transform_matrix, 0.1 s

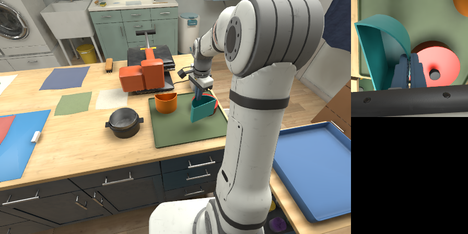R 554 -15 164, 0 0 -100, 92 39 0, 3. Camera 3 142 645, 67 -7 -74, -10 -100 0
matrix: -0.388 0.922 0.004 0.554 0.922 0.388 -0.003 -0.015 -0.004 0.003 -1.000 0.164; gripper: 0.003

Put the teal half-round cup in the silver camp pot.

matrix: -0.534 0.845 -0.004 0.551 0.845 0.534 -0.002 0.040 0.000 -0.004 -1.000 0.171; gripper: 0.000
